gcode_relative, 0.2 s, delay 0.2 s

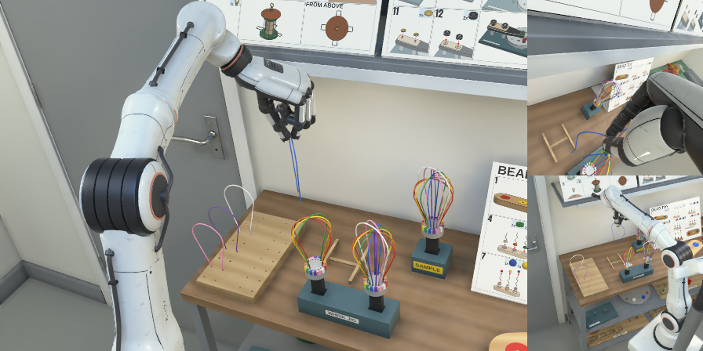R 618 -149 413, 3 0 -100, 19 -98 0, 0, tips 21 56 177, 23 76 179, 9 62 100, -14 58 89, -30 57 81. Base. Camera -477 -362 1098, 79 21 -57, 15 -98 -14

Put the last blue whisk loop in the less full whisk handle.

G91 G1 X-21.6 Y-8.5 Z6.3 A0.2 B0.4 C-5.2 S0.0
